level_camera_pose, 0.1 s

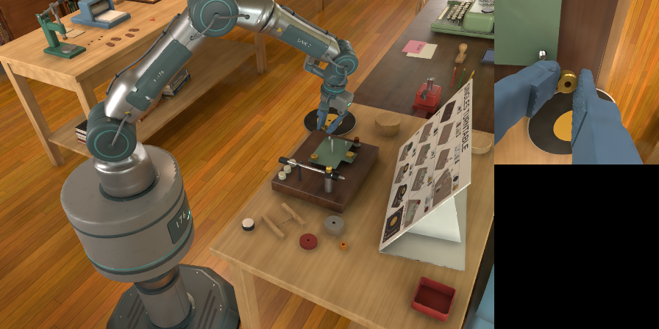R 154 788 1119, -17 97 16, -74 -24 63, 18. Base. Camera 876, -7 63 77, 99 10 0
R538697530483597516426476563018 B500500500

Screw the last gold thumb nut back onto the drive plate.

R539696528477597506406476523013
